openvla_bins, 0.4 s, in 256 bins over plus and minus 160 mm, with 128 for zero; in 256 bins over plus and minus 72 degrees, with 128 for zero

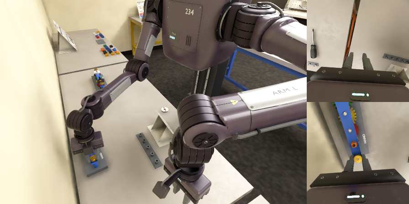R -251 232 715, 0 80 60, 94 -21 28, 23. L 78 255 474, -1 80 60, -60 -48 63, 28. Base. Camera 699, 0 -80 -60

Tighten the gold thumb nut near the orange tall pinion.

128 128 128 128 128 128 80 128 128 128 128 128 128 65 128 128 128
